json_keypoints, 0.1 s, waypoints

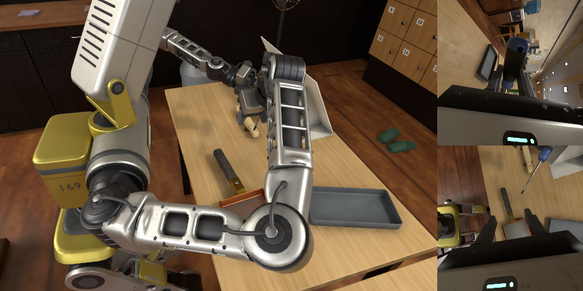R 371 -1 310, -5 52 -85, 100 9 -1, 60. L 487 180 250, 75 -63 -20, -10 -40 91, 31. Base. Camera 177 -550 732, 14 73 -67, 98 -18 1
{"right": {"points": [377.5, -63.4, 411.9, 331.4, -4.4, 310.0, 411.0, 2.9, 309.6]}, "left": {"points": [396.8, 255.1, 273.7, 484.6, 169.4, 273.5, 489.7, 189.9, 227.1]}, "base": [0.0, 0.0, 0.000]}

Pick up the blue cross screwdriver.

{"right": {"points": [377.1, -63.7, 412.1, 331.1, -4.6, 310.2, 410.7, 2.6, 309.8]}, "left": {"points": [395.9, 239.8, 292.0, 457.4, 137.4, 268.2, 470.1, 160.5, 236.8]}, "base": [0.5, -0.3, -0.001]}
